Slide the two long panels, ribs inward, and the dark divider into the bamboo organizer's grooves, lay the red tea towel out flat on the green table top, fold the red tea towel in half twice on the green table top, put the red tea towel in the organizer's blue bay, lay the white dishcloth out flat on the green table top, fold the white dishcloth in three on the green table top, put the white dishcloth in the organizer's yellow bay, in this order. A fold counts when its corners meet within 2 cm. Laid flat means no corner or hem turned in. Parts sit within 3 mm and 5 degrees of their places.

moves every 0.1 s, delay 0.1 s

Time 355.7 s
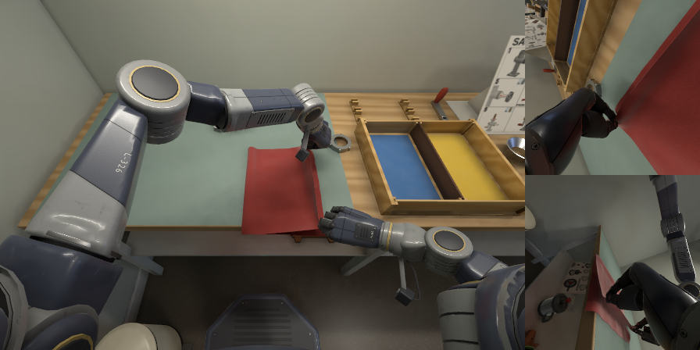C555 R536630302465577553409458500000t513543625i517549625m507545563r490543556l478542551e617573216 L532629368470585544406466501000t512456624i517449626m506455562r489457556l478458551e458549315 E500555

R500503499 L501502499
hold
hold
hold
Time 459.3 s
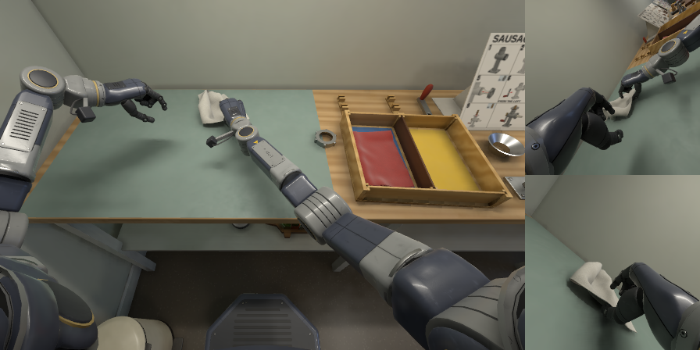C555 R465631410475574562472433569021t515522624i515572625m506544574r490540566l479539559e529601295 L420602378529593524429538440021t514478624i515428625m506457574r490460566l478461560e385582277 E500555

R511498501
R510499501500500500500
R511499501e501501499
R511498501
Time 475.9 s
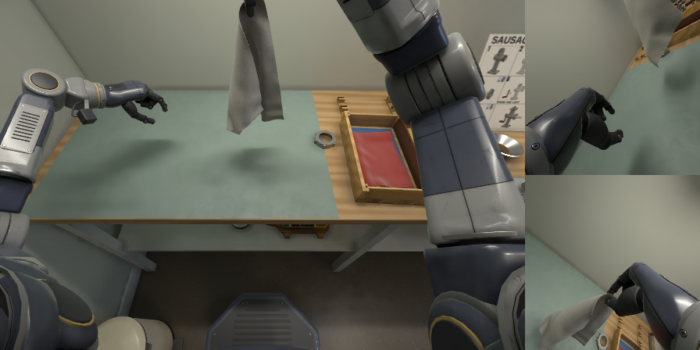C555 R492533366497597523490476597000t515539624i517553625m507545563r489543556l478542551e555539315 L420603377529593524429538440021t514478624i515428625m506457574r490460566l478461560e385582277 E500555

hold
hold
hold
hold
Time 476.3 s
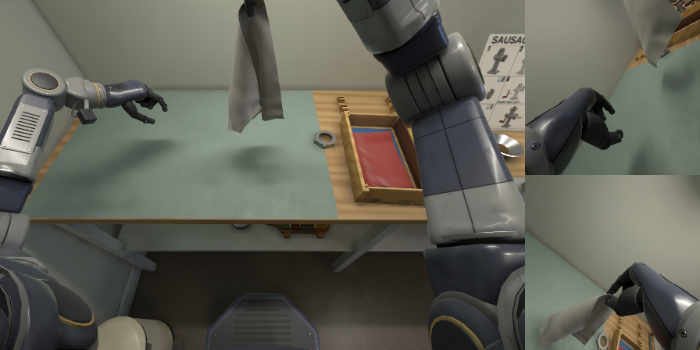C555 R492533366497597523490476597000t514539624i517553625m507545563r489543556l478542551e555539315 L420603377529593524429538440021t514478624i515428625m506457574r490460566l478461560e385582277 E500555

hold
hold
hold
hold
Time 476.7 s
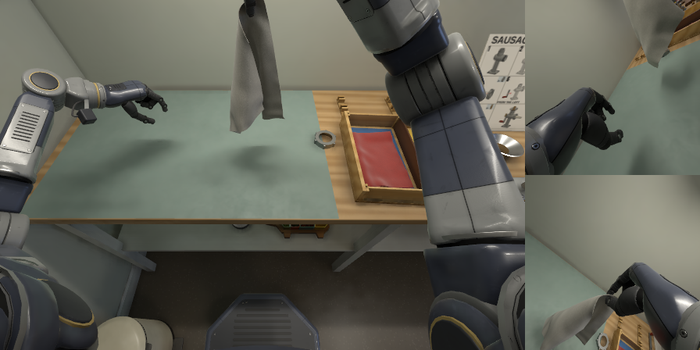C555 R492533366497597523490476597000t514539624i517553625m507545563r489543556l478542551e555539315 L420603377529593524429538440021t514478624i515428625m506457574r490460566l478461560e385582277 E500555

hold
hold
hold
hold
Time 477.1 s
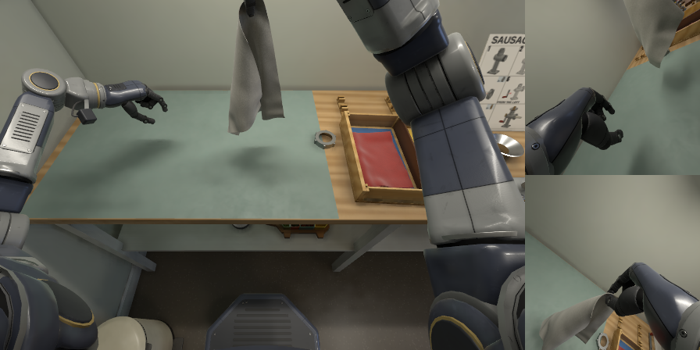C555 R492533366497597523490476597000t514539624i517553625m507545563r489543556l478542551e555539315 L420603377529593524429538440021t514478624i515428625m506457574r490460566l478461560e385582277 E500555

Rt505531485
hold
hold
Ri506470483
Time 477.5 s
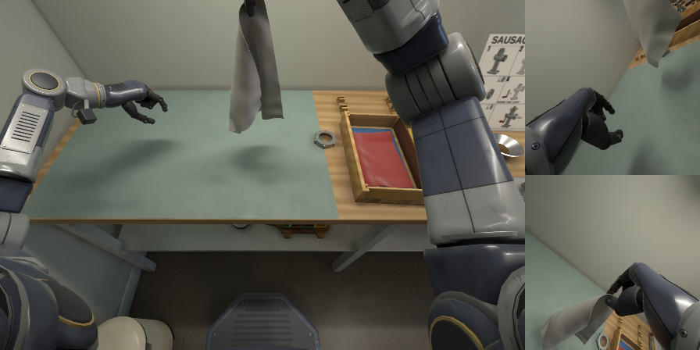C555 R492533366497597523490476597000t514539624i517553625m507545563r489543556l478542551e555539315 L420603377529593524429538440021t514478624i515428625m506457574r490460566l478461560e385582277 E500555

hold
hold
hold
hold
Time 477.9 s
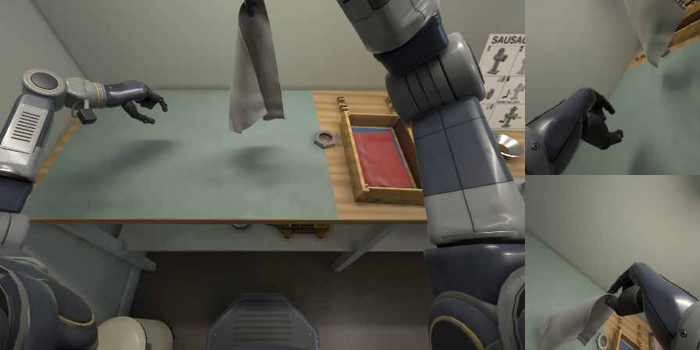C555 R492533366497597523490476597000t514539624i516553625m507545563r489543556l478542551e555539315 L420603377529593524429538440021t514478624i515428625m506457574r490460566l478461560e385582277 E500555

hold
hold
hold
hold
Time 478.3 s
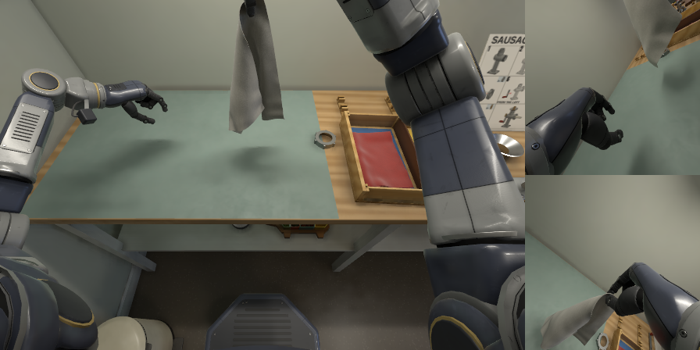C555 R492533365497597523490476597000t514539624i516553625m507545563r489543556l478542551e555539315 L420603377529593524429538440021t514478624i515428625m506457574r490460566l478461560e385582277 E500555

hold
hold
hold
hold
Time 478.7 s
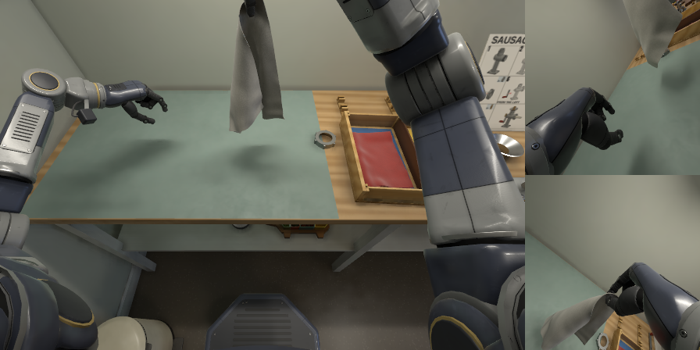C555 R492533366497597523490476597000t514539624i516553625m507545563r489543556l478542551e555539315 L420603377529593524429538440021t514478624i515428625m506457574r490460566l478461560e385582277 E500555

hold
hold
hold
hold
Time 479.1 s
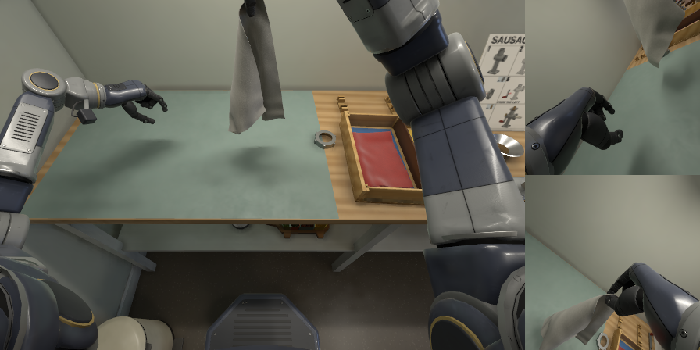C555 R492533366497597523490476597000t514539624i516553625m507545563r489543556l478542551e555539315 L420603377529593524429538440021t514478624i515428625m506457574r490460566l478461560e385582277 E500555

hold
hold
hold
hold
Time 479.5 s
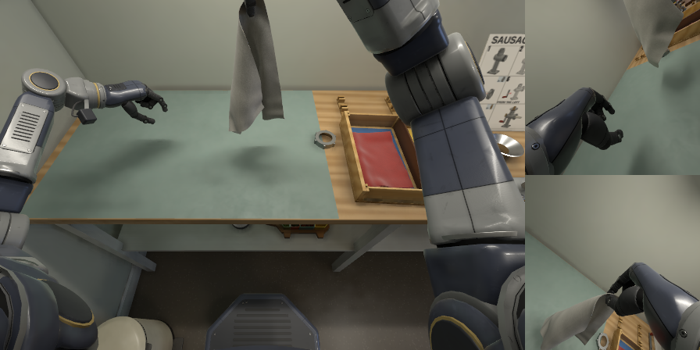C555 R492533366497597523490476597000t514539624i516553625m507545563r489543556l478542551e555539315 L420603377529593524429538440021t514478624i515428625m506457574r490460566l478461560e385582277 E500555

hold
hold
hold
hold
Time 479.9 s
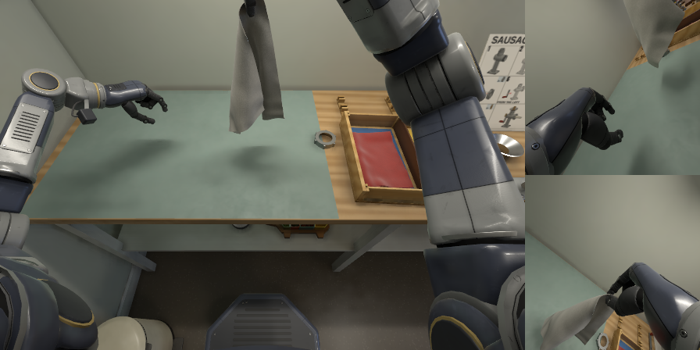C555 R492533366497597523490476597000t514539624i516553625m507545563r489543556l478542551e555539315 L420603377529593524429538440021t514478624i515428625m506457574r490460566l478461560e385582277 E500555

hold
hold
hold
hold
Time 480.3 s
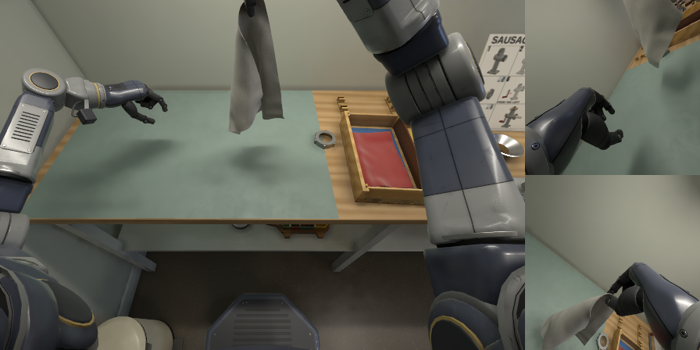C555 R492533366497597523490476597000t514539624i516553625m507545563r489543556l478542551e555539315 L420603377529593524429538440021t514478624i515428625m506457574r490460566l478461560e385582277 E500555

hold
hold
hold
hold
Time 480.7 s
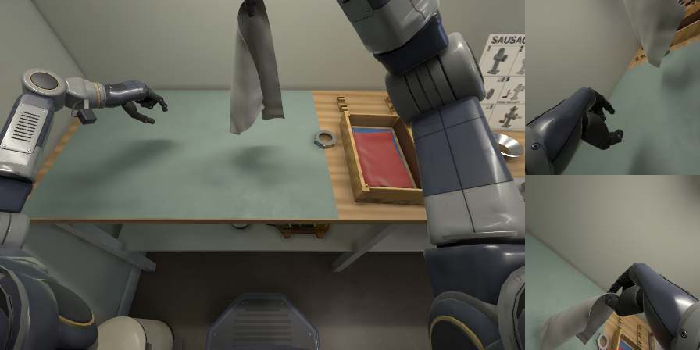C555 R492533366497597523490476597000t514539624i516553625m507545563r489543556l478542551e555539315 L420603377529593524429538440021t514478624i515428625m506457574r490460566l478461560e385582277 E500555

hold
hold
hold
hold
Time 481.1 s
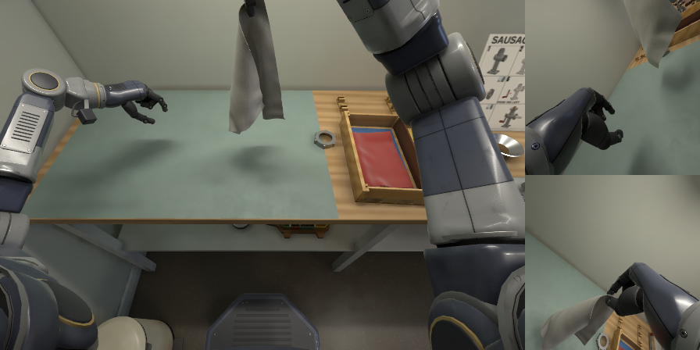C555 R492533366497597523490476597000t514539624i516553625m507545563r489543556l478542551e555539315 L420603377529593524429538440021t514478624i515428625m506457574r490460566l478461560e385582277 E500555

hold
hold
hold
hold
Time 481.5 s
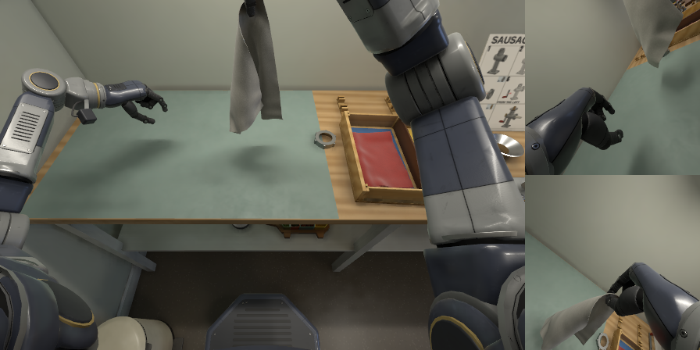C555 R492533366497597523490476597000t514539624i516553625m507545563r489543556l478542551e555539315 L420603377529593524429538440021t514478624i515428625m506457574r490460566l478461560e385582277 E500555

hold
hold
hold
hold
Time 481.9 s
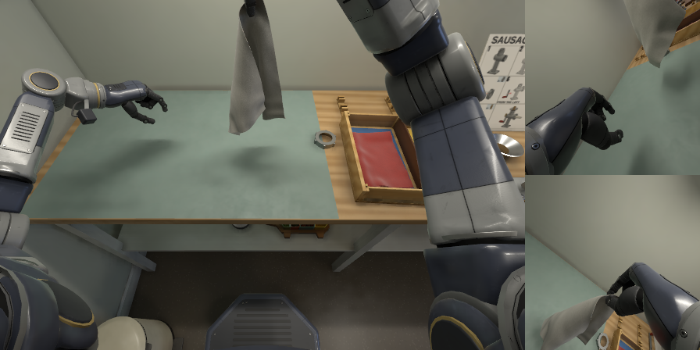C555 R492533366497597523490476597000t514539624i516553625m507545563r489543556l478542551e555539315 L420603377529593524429538440021t514478624i515428625m506457574r490460566l478461560e385582277 E500555

hold
hold
hold
hold
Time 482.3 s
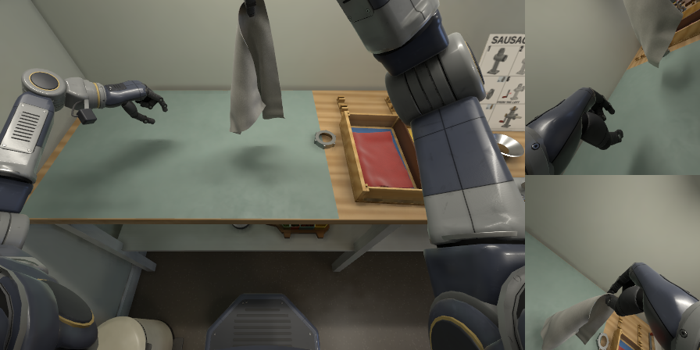C555 R492533366497597523490476597000t514539624i516553625m507545563r489543556l478542551e555539315 L420603377529593524429538440021t514478624i515428625m506457574r490460566l478461560e385582277 E500555

hold
hold
hold
hold
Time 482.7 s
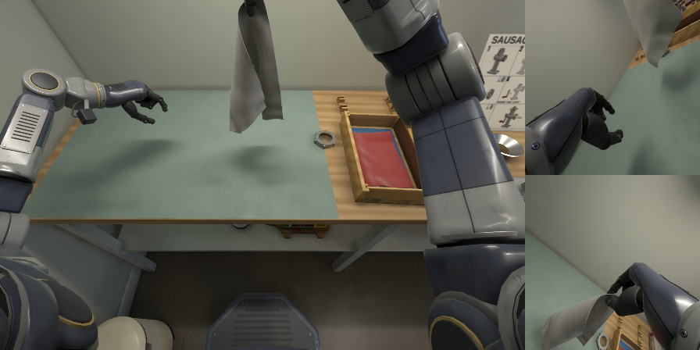C555 R492533366497597523490476597000t514540624i516553625m507545563r489543556l478542551e555539315 L420603377529593524429538440021t514478624i515428625m506457574r490460566l478461560e385582277 E500555

hold
hold
hold
hold
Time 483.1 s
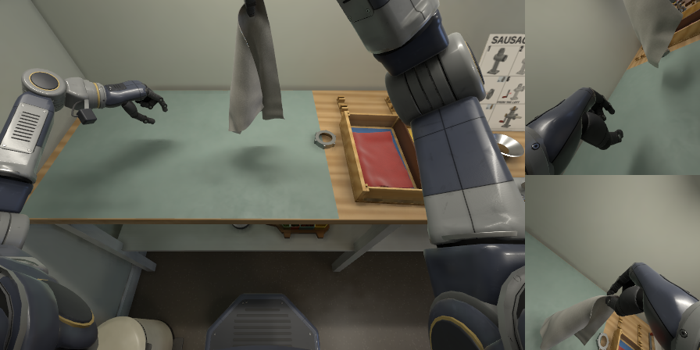C555 R492533366497597523490476597000t514540624i516553625m507545563r489543556l478542551e555539315 L420603377529593524429538440021t514478624i515428625m506457574r490460566l478461560e385582277 E500555

hold
hold
hold
hold
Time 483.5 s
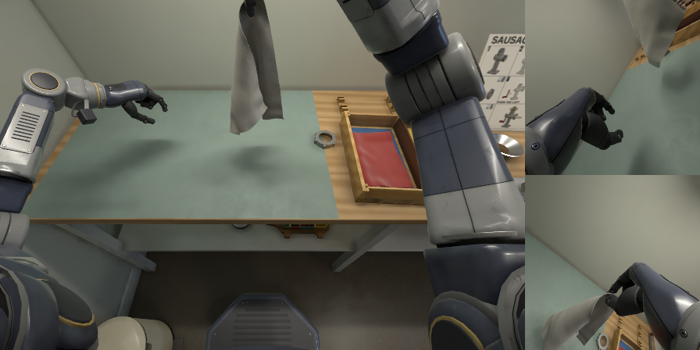C555 R492533366497597523490476597000t514540624i516553625m507545563r489543556l478542551e555539315 L420603377529593524429538440021t514478624i515428625m506457574r490460566l478461560e385582277 E500555

hold
hold
hold
hold
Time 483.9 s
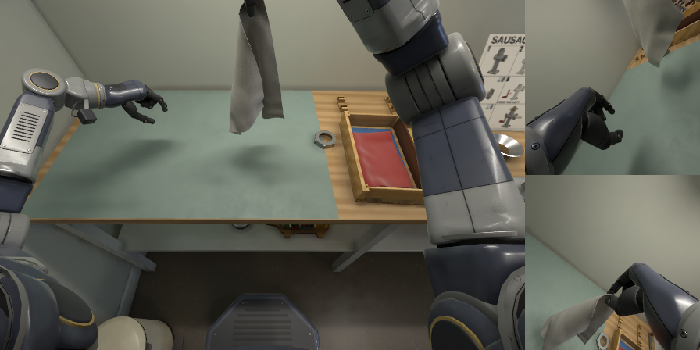C555 R492533366497597523490476597000t514540624i516553625m507545563r489543556l478542551e555539315 L420603377529593524429538440021t514478624i515428625m506457574r490460566l478461560e385582277 E500555

hold
hold
hold
hold
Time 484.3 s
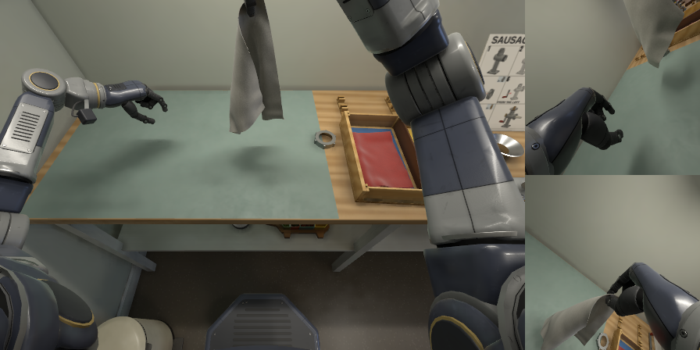C555 R492533366497597523490476597000t514540624i516553625m507545563r489543556l478542551e555539315 L420603377529593524429538440021t514478624i515428625m506457574r490460566l478461560e385582277 E500555

hold
hold
hold
hold
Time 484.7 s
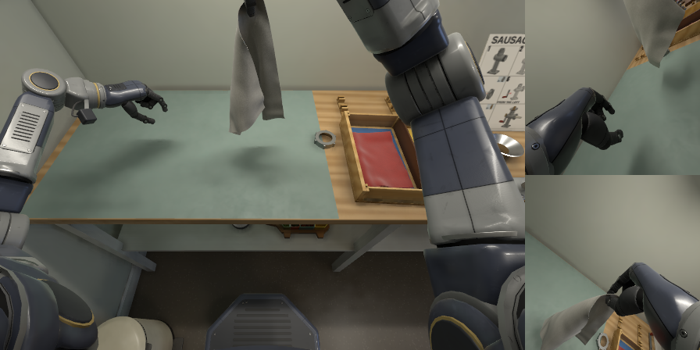C555 R492533366497597523490476597000t514540624i516553625m507545563r489543556l478542551e555539315 L420603377529593524429538440021t514478624i515428625m506457574r490460566l478461560e385582277 E500555

hold
hold
hold
hold
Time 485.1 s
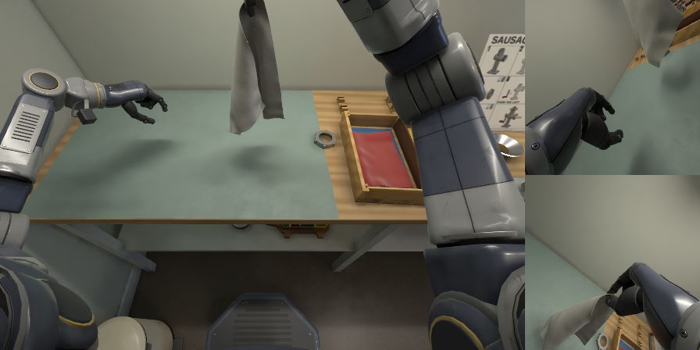C555 R492533366497597523490476597000t514540624i516553625m507545563r489543556l478542551e555539315 L420603377529593524429538440021t514478624i515428625m506457574r490460566l478461560e385582277 E500555

hold
hold
hold
hold
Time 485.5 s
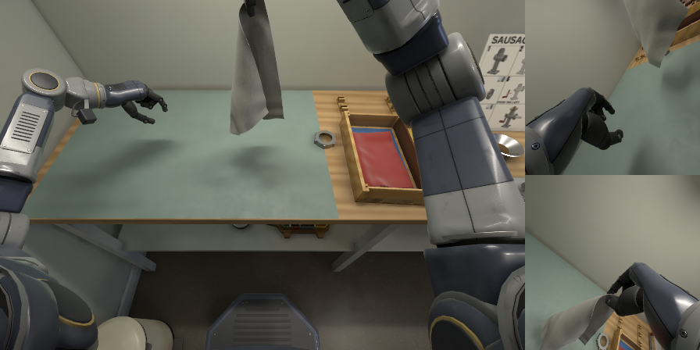C555 R492533366497597523490476597000t514540624i516553625m507545563r489543556l478542551e555539315 L420603377529593524429538440021t514478624i515428625m506457574r490460566l478461560e385582277 E500555

hold
hold
hold
hold
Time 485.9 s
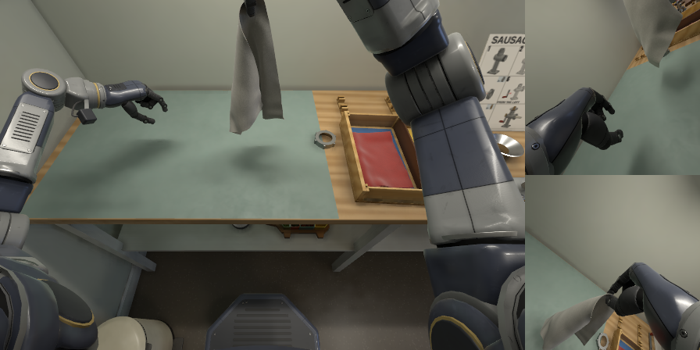C555 R492533366497597523490476597000t514540624i516553625m507545563r489543556l478542551e555539315 L420603377529593524429538440021t514478624i515428625m506457574r490460566l478461560e385582277 E500555

hold
hold
hold
hold
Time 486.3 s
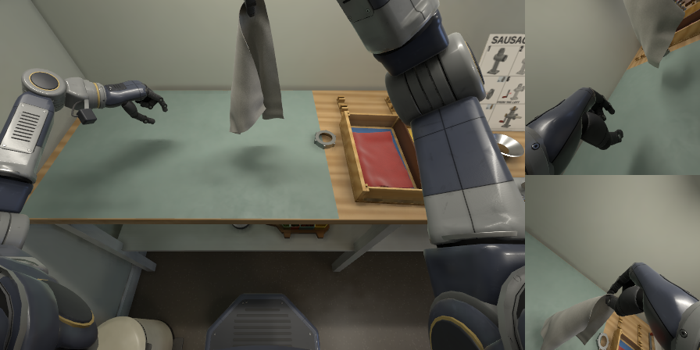C555 R492533366497597523490476597000t514540624i516553625m507545563r489543556l478542551e555539315 L420603377529593524429538440021t514478624i515428625m506457574r490460566l478461560e385582277 E500555

hold
hold
hold
hold
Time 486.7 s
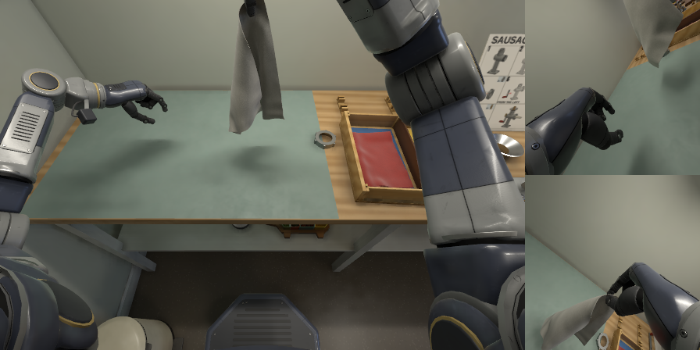C555 R492533366497597523490476597000t514540624i516553625m507545563r489543556l478542551e555539315 L420603377529593524429538440021t514478624i515428625m506457574r490460566l478461560e385582277 E500555

hold
hold
hold
hold
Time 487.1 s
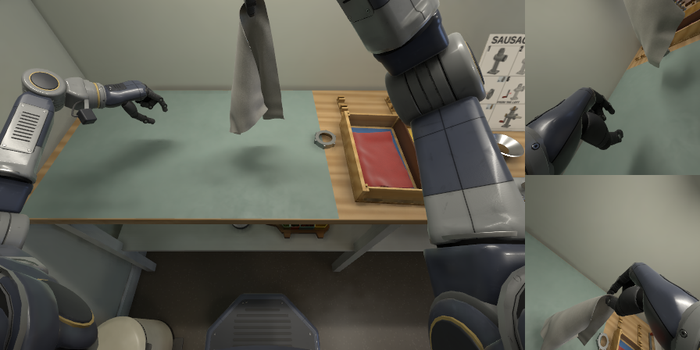C555 R492533366497597523490476597000t514540624i516553625m507545563r489543556l478542551e555539315 L420603377529593524429538440021t514478624i515428625m506457574r490460566l478461560e385582277 E500555

hold
hold
hold
hold
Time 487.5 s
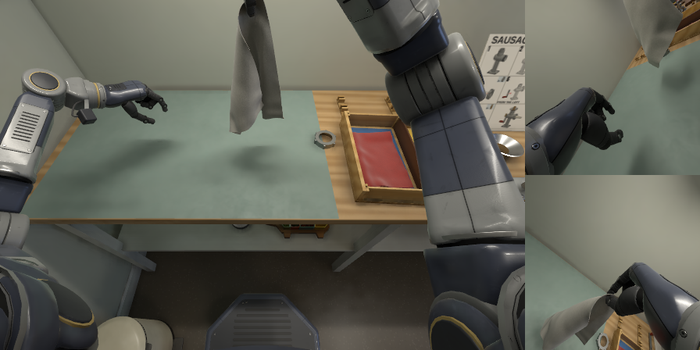C555 R492533366497597523490476597000t514540624i516553625m507545563r489543556l478542551e555539315 L420603377529593524429538440021t514478624i515428625m506457574r490460566l478461560e385582277 E500555

hold
hold
hold
hold
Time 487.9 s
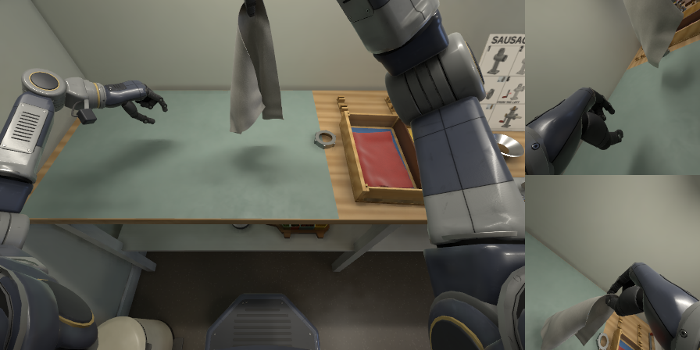C555 R492533366497597523490476597000t514540624i516553625m507545563r489543556l478542551e555539315 L420603377529593524429538440021t514478624i515428625m506457574r490460566l478461560e385582277 E500555

hold
hold
hold
hold
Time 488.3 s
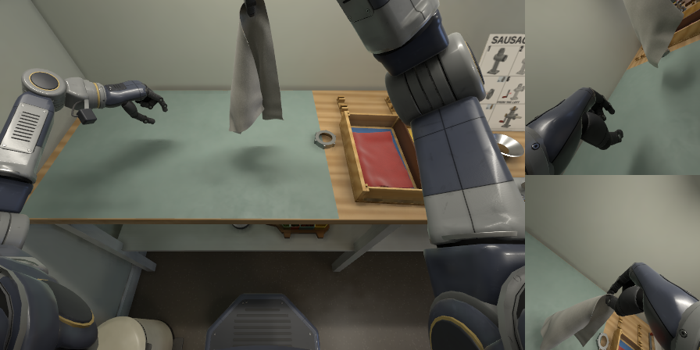C555 R492533366497597523490476597000t514540624i516553625m507545563r489543556l478542551e555539315 L420603377529593524429538440021t514478624i515428625m506457574r490460566l478461560e385582277 E500555

hold
hold
hold
hold
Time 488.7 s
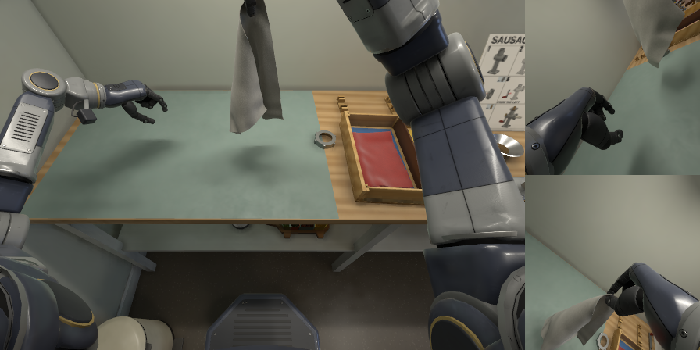C555 R492533366497597523490476597000t514540624i516553625m507545563r489543556l478542551e555539315 L420603377529593524429538440021t514478624i515428625m506457574r490460566l478461560e385582277 E500555

hold
hold
hold
R502499498501500499500
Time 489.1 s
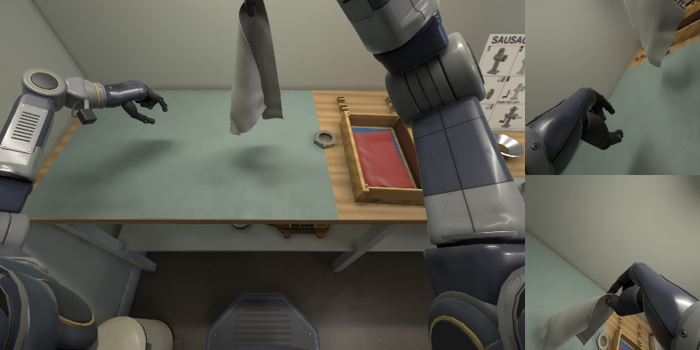C555 R492533366497597523490476597000t514540624i516553625m507545563r489543556l478542551e555539315 L420603377529593524429538440021t514478624i515428625m506457574r490460566l478461560e385582277 E500555

R502499498501500498500
R501499499501499497500
R500500499501498496500
R501501498501498494500
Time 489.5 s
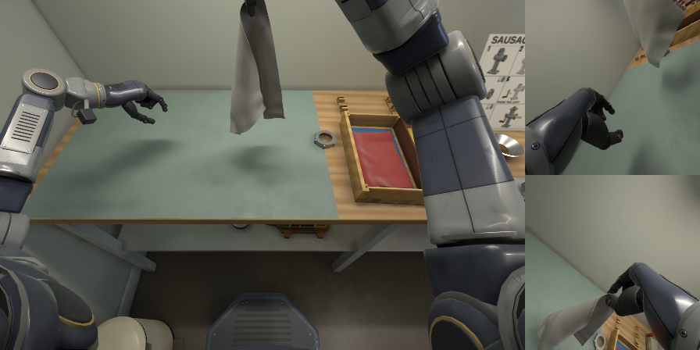C555 R492533366502597525488476596000t514540624i516553625m507545563r489543556l478542551e554539315 L420603377529593524429538440021t514478624i515428625m506457574r490460566l478461560e385582277 E500555

R501502498502498492500
R501502498502498490500
R501502498502498490500
R500502498502497490500
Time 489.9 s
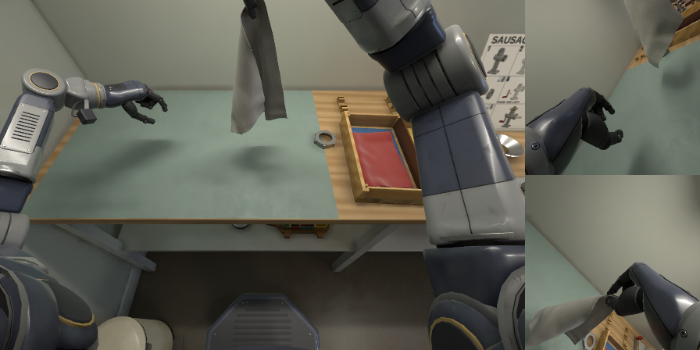C555 R492534365514595528481475595000t514540624i516553625m507545563r489543556l478542551e553537314 L420603377529593524429538440021t514478624i515428625m506457574r490460566l478461560e385582277 E500555

R500502498502497490500
R501502498502497490500
R501503498502497490500
R501503498502498490500
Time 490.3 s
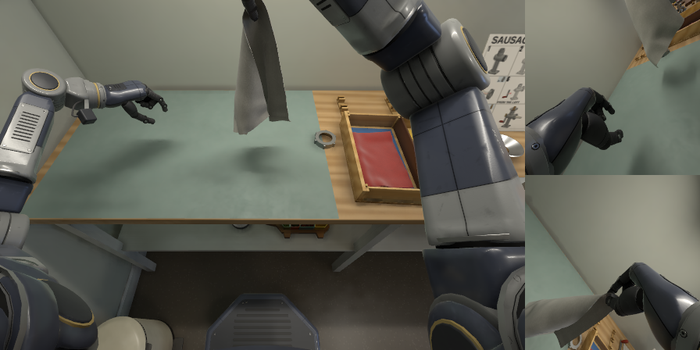C555 R492535365528591531473476593000t514540624i516553625m507545563r489543556l478542551e551535314 L420603377529593524429538440021t514478624i515428625m506457574r490460566l478461560e385582277 E500555

R501502498502498490500
R501502498502497489500
R500502498502497489500
R500502498502497490500e498495498
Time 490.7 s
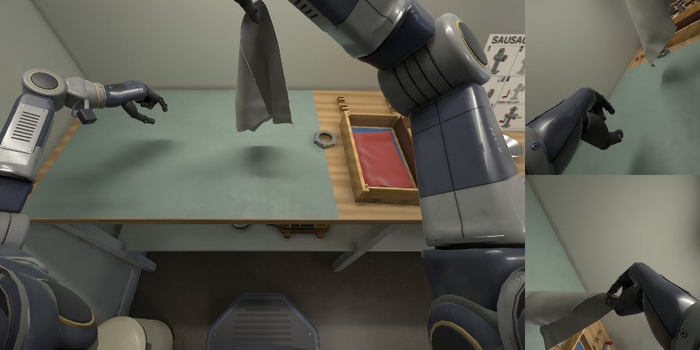C555 R493536365541584535465479591000t514540624i516553625m507545563r489543556l478542551e550534314 L420603377529593524429538440021t514478624i515428625m506457574r490460566l478461560e385582277 E500555

R500503498502497490500
R501503498502497490500
R501503498502497490500
R501502498503498490500
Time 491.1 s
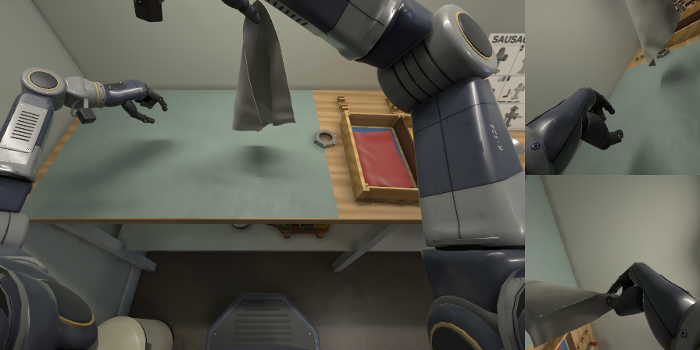C555 R493537365552576540458482589000t514540624i516553625m507545563r489543556l478542551e549532313 L420603377529593524429538440021t514478624i515428625m506457574r490460566l478461560e385582277 E500555

R501502498503498490500
R501502498502497490500
R502503499502497490500
R502503498502497490500
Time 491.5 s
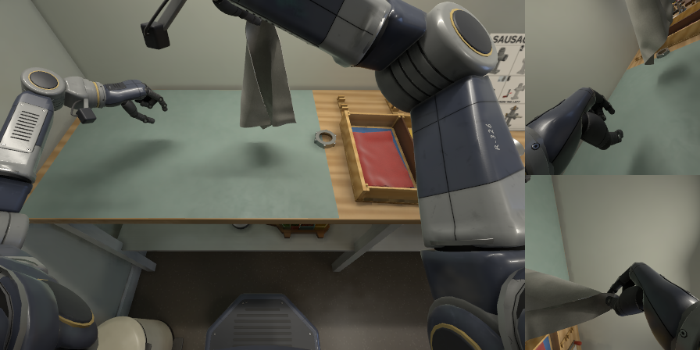C555 R493538365563564545451486586000t514540624i516553625m507545563r489543556l478542551e548531313 L420603377529593524429538440021t514478624i515428625m506457574r490460566l478461560e385582277 E500555

R501503498502497490500
R501503498502497490500
R501503498502497490500
R502503498502498490500
